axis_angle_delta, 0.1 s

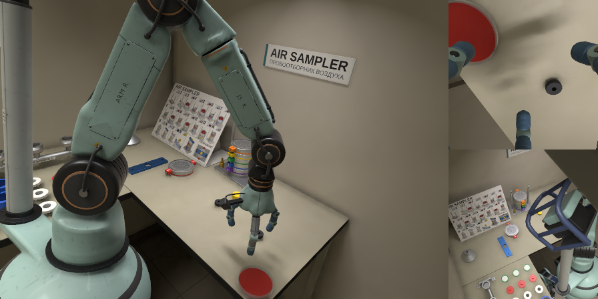R 218 -259 92, 1 1 -100, 87 49 1, 102, tips 0 -59 147, 51 29 147, -51 30 147. Base. Camera -297 -462 586, 77 47 -43, 56 -82 10

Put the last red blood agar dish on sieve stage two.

position: -3.5 -3.2 -2.1; rotation: -0.18 0.17 -0.97 2.1; gripper: 10.2; thumb: 0.0 0.1 0.0; index: 0.0 0.0 0.0; middle: 0.0 0.0 0.0
base: 0.0 0.0 0.0
